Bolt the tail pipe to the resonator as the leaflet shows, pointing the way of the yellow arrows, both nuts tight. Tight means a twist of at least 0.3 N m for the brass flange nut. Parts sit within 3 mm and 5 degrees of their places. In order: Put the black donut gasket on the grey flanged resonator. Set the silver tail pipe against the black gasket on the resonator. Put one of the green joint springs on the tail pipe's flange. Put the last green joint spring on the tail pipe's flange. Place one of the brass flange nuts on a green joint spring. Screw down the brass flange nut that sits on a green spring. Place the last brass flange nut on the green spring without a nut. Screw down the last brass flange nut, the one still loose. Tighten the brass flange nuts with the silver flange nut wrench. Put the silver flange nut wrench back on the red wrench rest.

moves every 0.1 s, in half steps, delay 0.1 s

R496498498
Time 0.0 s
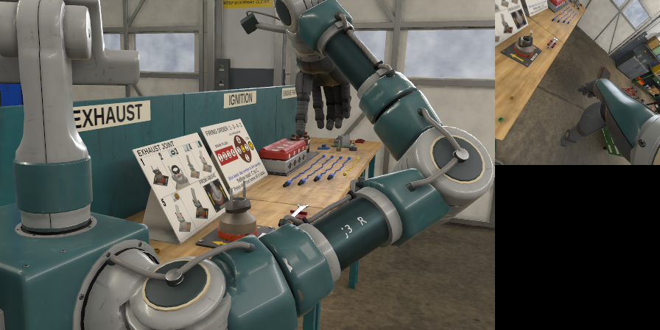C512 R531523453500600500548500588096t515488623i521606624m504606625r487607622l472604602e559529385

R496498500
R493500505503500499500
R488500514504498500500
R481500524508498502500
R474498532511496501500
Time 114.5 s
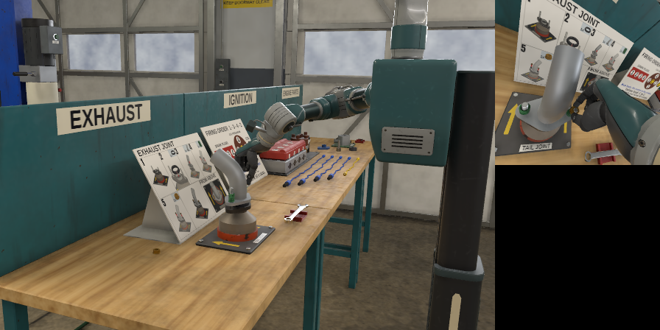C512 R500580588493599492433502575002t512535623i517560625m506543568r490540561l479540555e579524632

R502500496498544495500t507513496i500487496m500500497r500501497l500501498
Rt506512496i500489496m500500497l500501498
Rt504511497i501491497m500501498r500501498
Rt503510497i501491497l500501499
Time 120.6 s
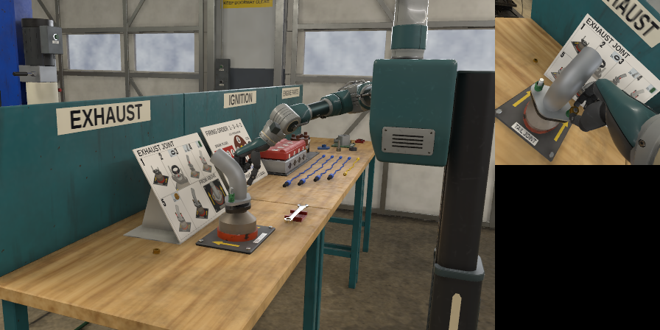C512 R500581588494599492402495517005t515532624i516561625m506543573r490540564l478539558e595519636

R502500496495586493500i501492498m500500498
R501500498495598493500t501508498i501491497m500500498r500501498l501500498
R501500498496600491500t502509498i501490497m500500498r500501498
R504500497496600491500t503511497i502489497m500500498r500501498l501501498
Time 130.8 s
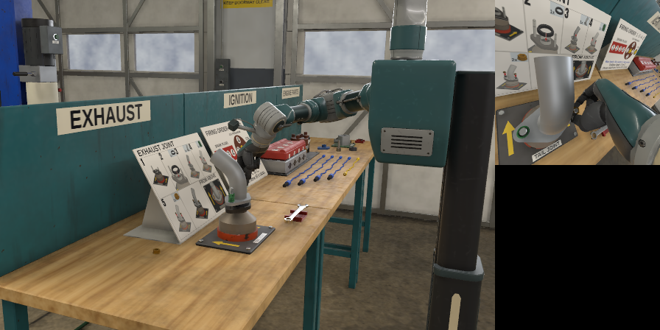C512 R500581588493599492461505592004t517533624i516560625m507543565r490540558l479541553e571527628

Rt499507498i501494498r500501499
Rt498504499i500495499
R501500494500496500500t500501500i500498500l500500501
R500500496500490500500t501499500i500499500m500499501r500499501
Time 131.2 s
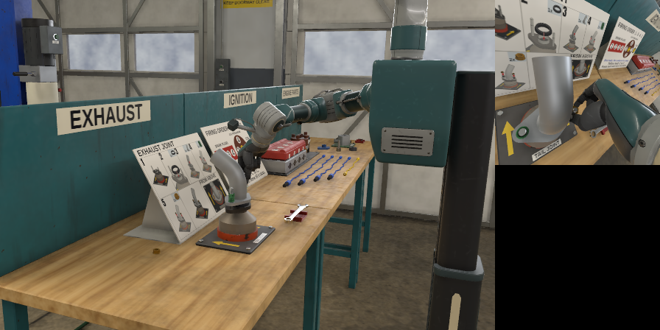C512 R500581588494599492462505592005t519534624i515561625m507544563r490542556l478542551e570527628

R502500496503460504500t501498500i500500499
R502500496504428505500t501497500i500500499
R502500496505408507500t500497500i500501499
R502498496505404507500t500496500i500502500
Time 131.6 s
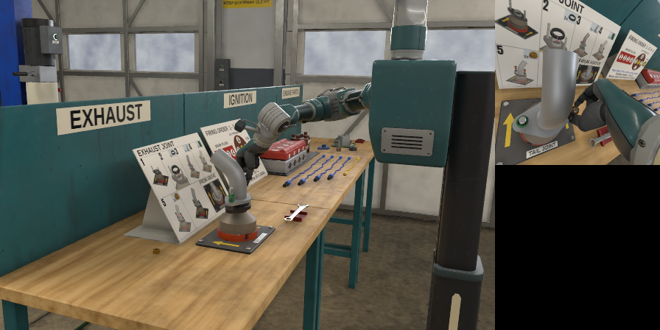C512 R500581588494600492440503580007t520532624i515564625m507543564r490541557l478541552e577525631

R502498496506404510500
R501498498504412509500i500501500
R500496500503442508500
R498496499m500500501r500500501l500499501
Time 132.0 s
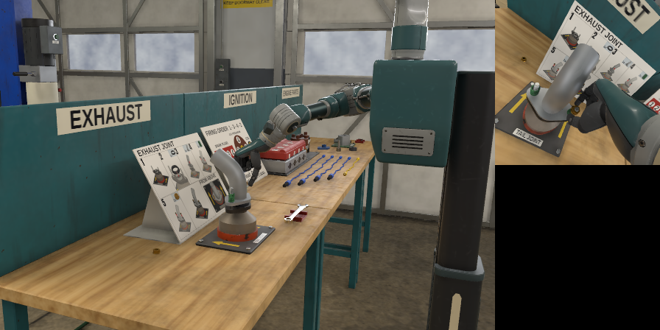C512 R501581587495600492404497527012t520528624i515566625m507543564r490541557l478541552e592521635

Rt498500500m500500502r500500502l500500502
R499500497500500500500t497499500m500500507r500501505l501498505
R501498498t496499500r500500504l500500503
Rm500500504l500500503
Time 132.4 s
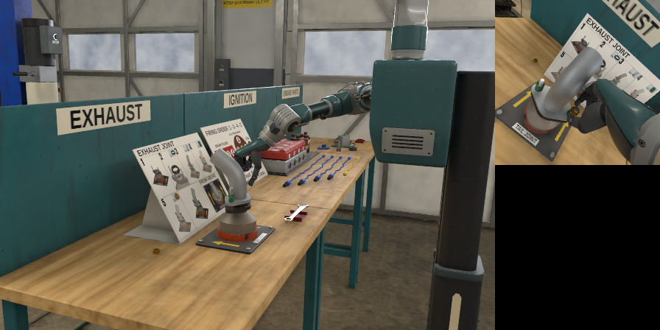C512 R500581587494599492402495517012t519528624i515566625m507543565r490541559l478541553e594520635

Rt498504500i500496500m499501505r500499504l501499504
R502500496
Ri500495500
Rt500501500i500499500m500500501
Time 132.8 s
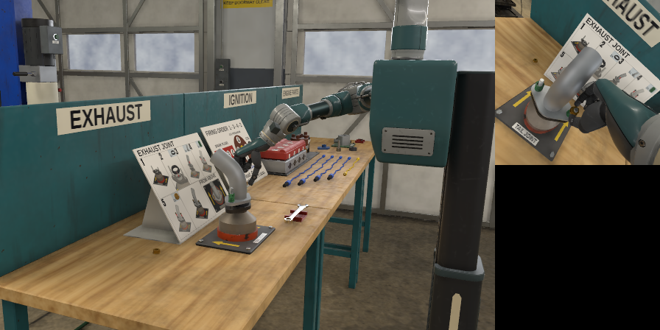C512 R500581588494599492402495517010t516529624i515565625m506543572r490540564l479540558e595520635

Rt501508498i502490497m500500499l500500499
Rt502520493i504479492m500500497r500500497l500500497
Rt502524491i504475489
Ri504475489m500500497
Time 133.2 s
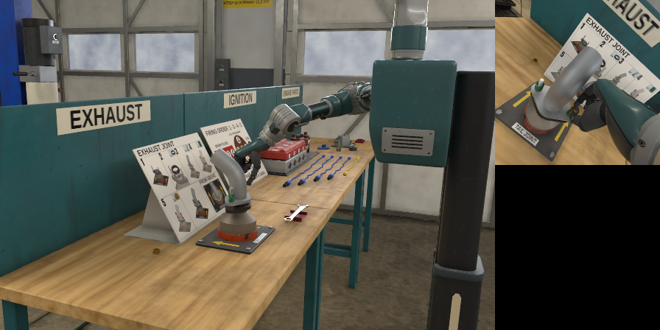C512 R500581588494599492402495517004t516534623i517561625m506544572r490540564l479539558e595520635

R500498496498516499500t503523491m500500497r500500497l501501497
R498498495497544496500t509524490i496476488m500500497e471504496
R500500500497568494500t512524490m500500497r500500497
R502500501497576494500t512521492i502479491m500500497r500500497l500500498
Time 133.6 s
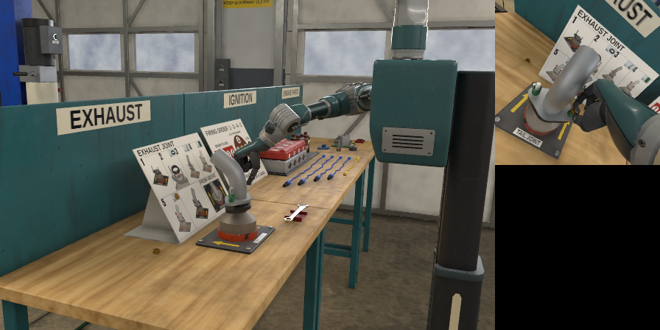C512 R500581587494599492406497535002t510535623i517559625m506544569r491540561l479540555e592521635

R503500499497578494500t511518493i502483493m500500497l500500498
R504500497497578494500t507515495i500486495m500500497r499501497l500500498
R503500495497562494500t506512496i498488496m500500497l500501498
R503500495499532497500t503511496i500489496
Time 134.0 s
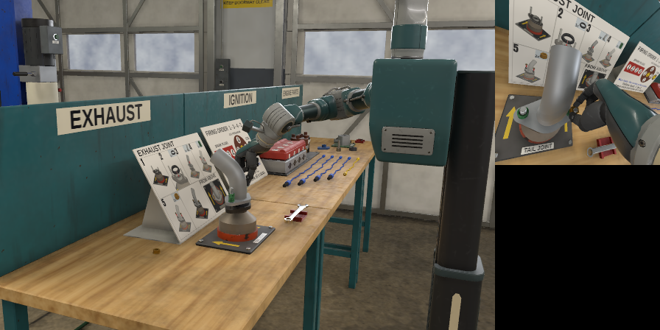C512 R500581588493599492438502578004t518534624i516560625m506544565r490540558l479540552e579525632

R503500495501510498500t502510497i501490497m500501498r500501499l500501499
Rt502509497r500502499l500501499
Rt501513496i502486495
Rt501512496i502487496
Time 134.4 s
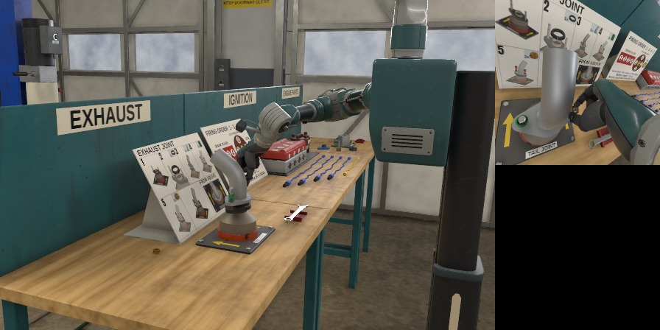C512 R500581588493600493445503584004t518534624i515561625m506545563r490542556l478542551e575526630

R502500496498496499500t500504499i500496499r500499500
R502500496500488500500t500499500i500501500l500499501
R502500496503452504500t500498500i500501500
R502500496505412507500t500498500i500502500
R504500497507390508500t500497500i500501500
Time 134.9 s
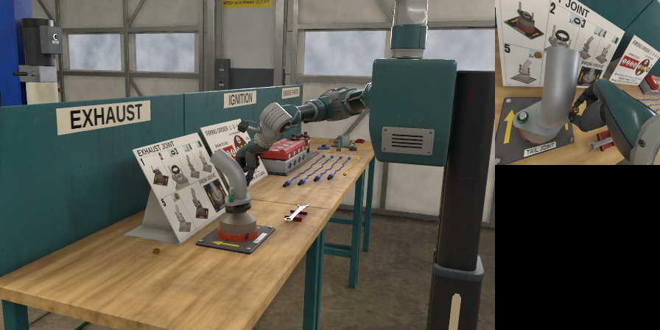C512 R500581588494600492435502576007t518533624i515563625m506545563r490541556l478541551e578525631

R504498497506392510500i500501500
R499498497503428508500
Ri500500499
hold
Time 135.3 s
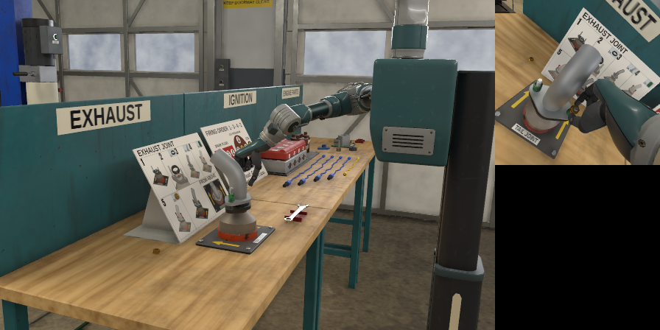C512 R501581588494600492403496523010t518530624i515565626m506545563r490541556l478541552e594520635

R501498498502498501500t500499500m500499503r500499502l501500502
Rt499498500i500501500r500499504l500500503
Rt498498501i500501501m500499508l500499503
Rm500500505r500500506l501497503
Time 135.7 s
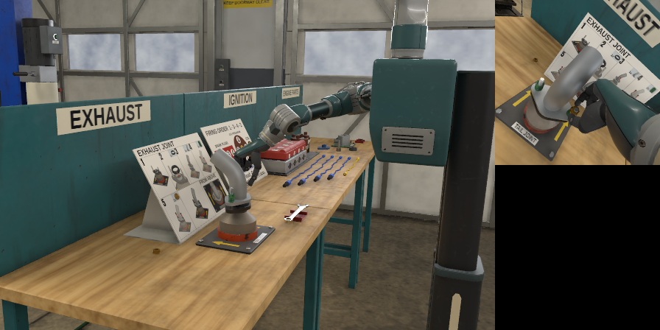C512 R501581588494600492401495516011t517529624i515565625m506544565r490540558l478541553e595520635

Rt498503501i500497501m500500508r500500506l501499505
Rt499505500i500495500
R502498496496522498500t500502499i500497499r500500503
R502498496496562495500t501512497i502488497m500500499r500501500l500501500e460506495
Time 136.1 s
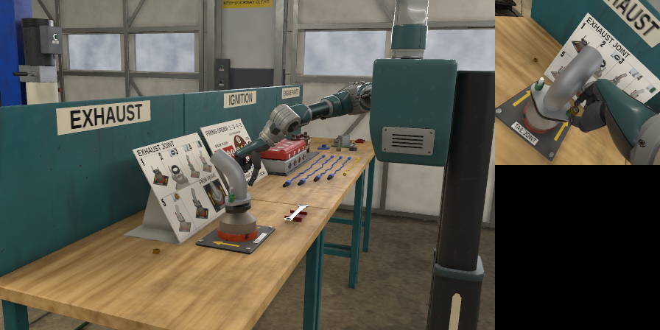C512 R501581588494600492401495516009t515530625i515564626m506543573r490540565l479539558e595520635

R500498496495594493500t500508498i501492498m500500497r500500498l500500498
R500498496496608491500t500508499i501491498r500500497
R502498496494610490500t501508498i500491497m500500497r500500497l500500498
R502500496494608490500t502511497i501490497
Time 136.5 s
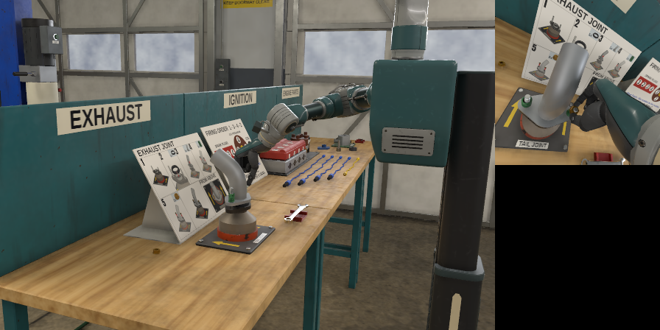C512 R500581588494599492418500558005t514533624i516562625m506544572r490540564l479540558e582523633

R502500496496586491500t503512496i502488496m500500498r500501498l501501498
R504498497498546495500t503513496i502488496m500500498r500501498
R504498497501514498500t503514496i502486496m500500497r500501497l500501498
Rt502515495i502485495m500500497l500500498
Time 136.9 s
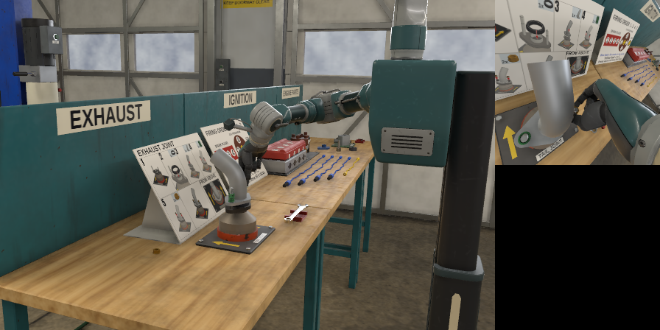C512 R500581588494599492472506596004t515534624i516561625m506544569r490541561l479540555e568527627

Rm500500497r499500497l500500498
Rt501511497i502490497r500500498l500500499
Rt500504499i500497499m500500501r500500501
R502500496500490500500t500499500i500501500l500500501
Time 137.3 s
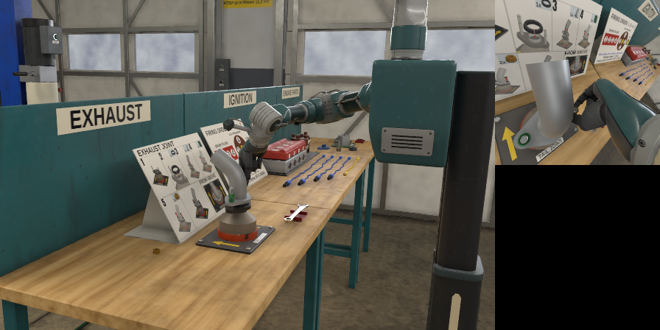C512 R501581588494599492473506596004t516533624i516561625m506544566r490541558l478541553e568528627

R501500498503456504500t500499500i500501500
R501500498505420507500t500498500i500501500
R502500496507398508500t500497500i500502500
R502498496507392508500t500496500i500504500
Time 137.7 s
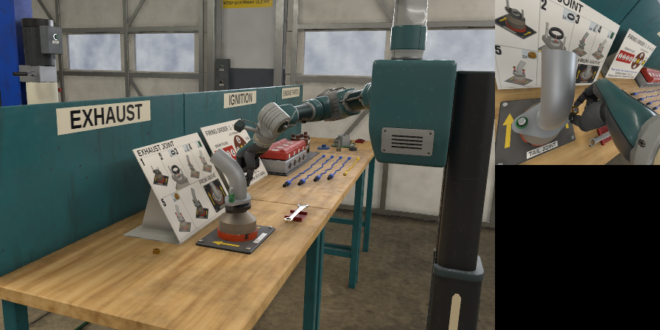C512 R501581588494600492440503580007t516531624i515563626m506544567r490541560l478541554e575525630

R502498496506392510500
R501498498504400509500
R499496497503436508500m500500502r500500502l500500502
R498496499502474505500i499500500m500500505r500498503l500500503
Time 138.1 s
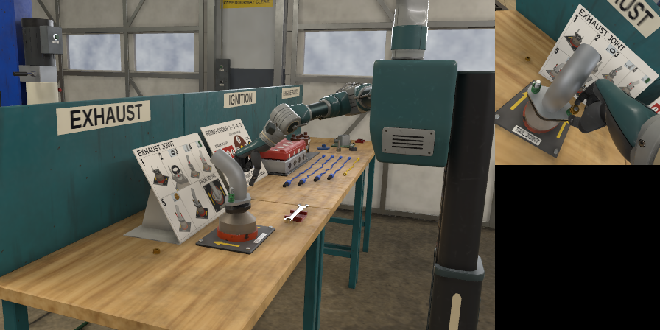C512 R501581588495600492402496522013t516528624i516567626m506544567r490541560l478541554e592521635

R500498496499494502500t499499500m500500505r500498503
R501500498m500499504r500499503
Rm500500502l500500501
Rm500500502r500500502l500500501
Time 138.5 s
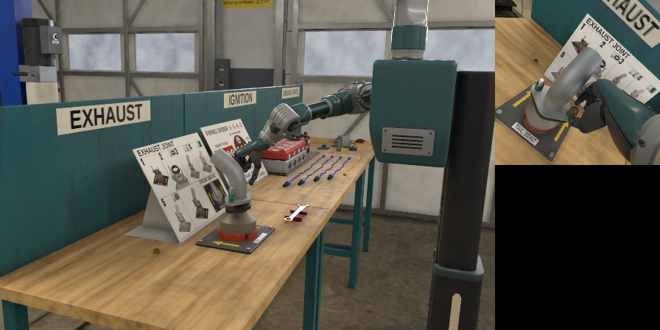C512 R500581588494599492401495516013t515527624i515567626m507543573r490540564l478541557e595520635

Rr500500502
Rt500503500i500496500l501499502
Rt500505500i501494500
R502500496t500505500
Rt500505499i501495499
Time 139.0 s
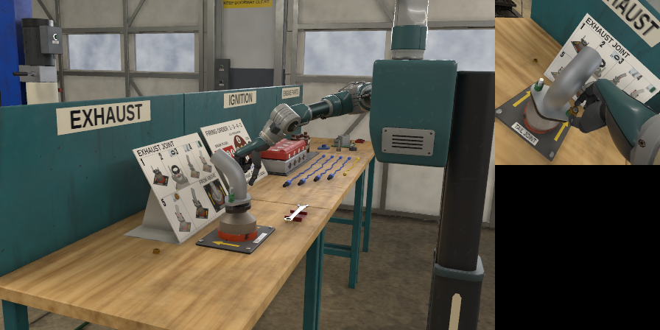C512 R500581588494599492401495516010t515529624i515564626m507543574r490540566l479540559e595520636

Rt501515495i502485494m500500498r500501498l500500498
Rt502517494i503482493m500500497r500500497
R501500498501506498500t502516494i503482493l501500497
R501500498498542495500t502520492i504478491m500500497r500500497
R502500496495580493500t503521492i504477491m500500497r500500497l501501498e443518488
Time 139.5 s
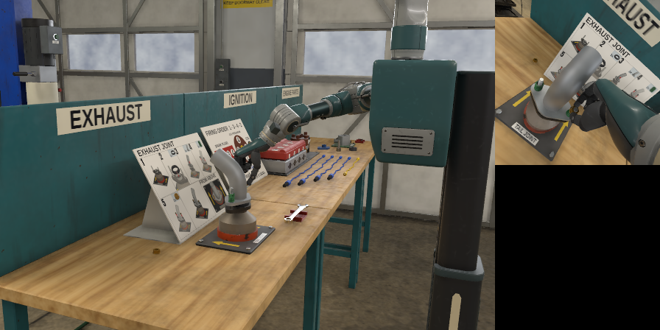C512 R501581588494599492402495518003t515534624i516561625m507544572r490540564l479540557e595520635

R501498498495604493500t502521492m500500497l500500498
R501498498495608493500m500500497r500500497l500500498
R500500496496608491500t504519493i499481492m500500497l500500498
R502498496496602491500t507516495i498485494m500500497r500500497l500500498
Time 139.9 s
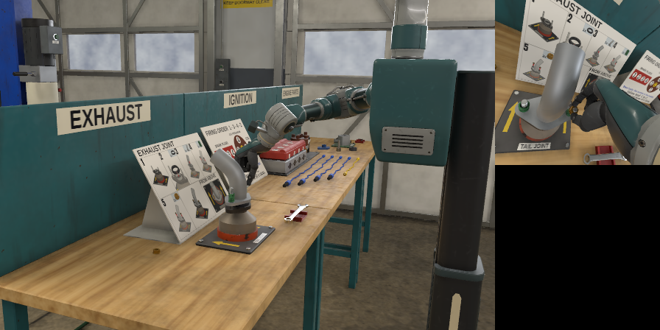C512 R501581588493599491431502572002t512534623i521559625m507544568r491540561l479540555e581524632

R502498496497568492500t508512496i498488495m500500497l500501498
Rt506510497i501491497m500500497r499501498l500501498
Rt504509498i500493498
Ri501494498m500501498l500501499
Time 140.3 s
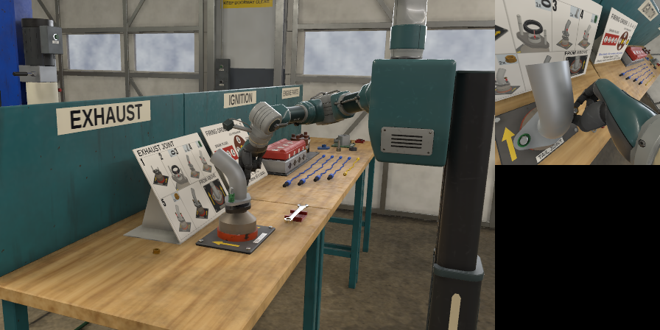C512 R500581588494600492473506596004t516532624i516559625m507544565r490540558l479541552e568528627

Rt501512496i501491497r500501499
Rt501506498i501495498
R502500496500498500500t500499500i500499500m500499501r500500501l500499500
R502500496501474503500t500498500i500501500r500499501
R502500496503436506500t500498500i500501500
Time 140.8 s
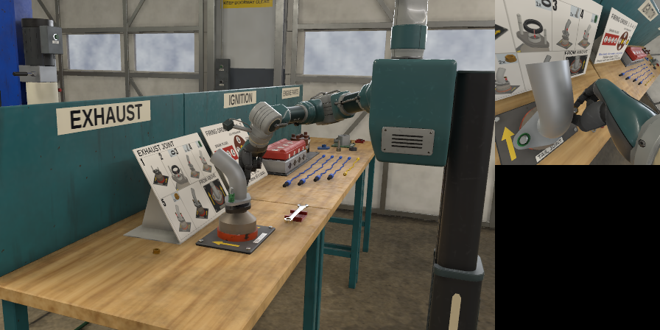C512 R501581588494600492472506596006t517532624i516561625m507545563r490541557l478542551e568528626

R502500496505406507500t500497500i500501500
R501498498507396508500t500497500i500502500
R501498498506394510500
R502498496506392510500e592464523
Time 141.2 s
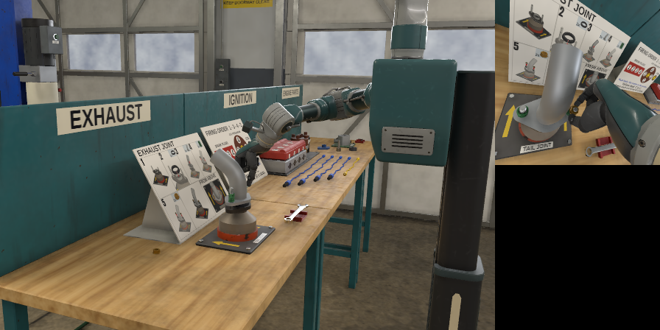C512 R501581588495600492426501567010t516529624i515564625m507544564r490540558l478541552e582524632

R502496496504414509500
R501496498501454507500
hold
Rt500499500m500501503r500500502l501499503
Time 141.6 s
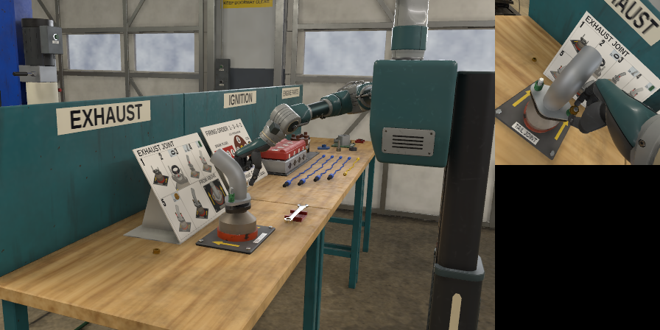C512 R501581588494600492402495517011t516528624i515565625m507544564r490540558l478541552e594519636

Rt499499500i500501500m500500504r500501504
R501498498t499503500i500498500m499500510r500500508l501499508
Rt499504500i500496500
Rt499505500
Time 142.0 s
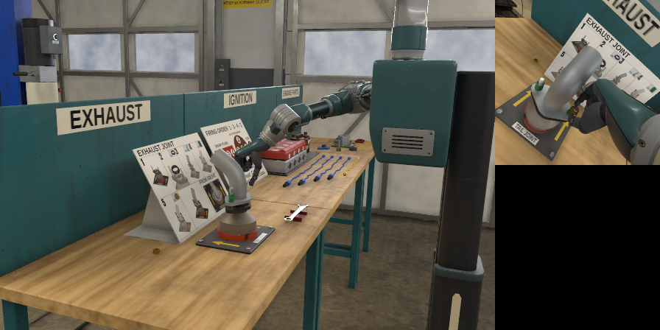C512 R501581588494599492401495516012t516528624i515565625m507543568r490540562l479539555e595519636

Rt500504499i500496499l500500501
Rt501515495i502484494m500500498r500500498l500500498
Rt502522491i504477490m500500497r500500497
R501498498501506498500t503524490i505475489m500500497l501500497
